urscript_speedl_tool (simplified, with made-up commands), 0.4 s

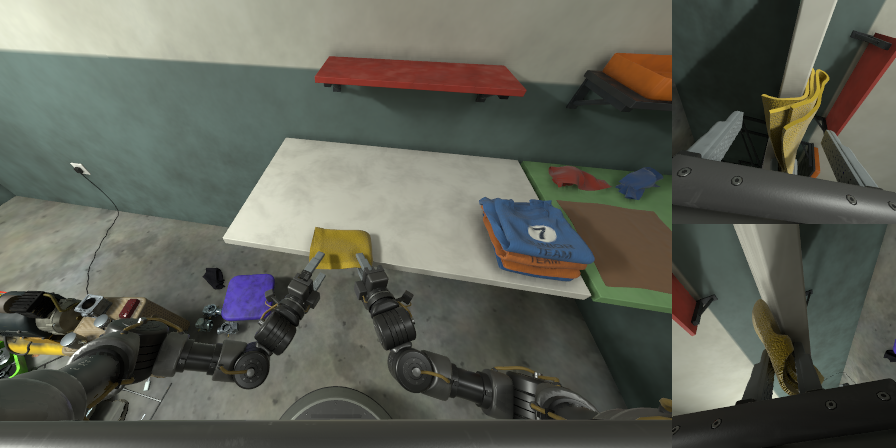R 68 582 370, -28 20 94, -4 98 -22, 23. L -45 602 364, 46 6 89, 1 -100 6, 95. Base. Head 0 49. Camera 1391, 0 75 66, 100 0 0

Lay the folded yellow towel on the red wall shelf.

right: speedl(in_tool([-0.001, 0.012, 0.000, 0.17, 0.00, -0.07]), a=5)
right: rq_move(100)
left: speedl(in_tool([-0.001, -0.001, 0.018, -0.07, 0.00, 0.03]), a=5)
left: rq_move(29)
set_base([0.000, 0.000, 0.000])
set_head([0.00, 0.00])
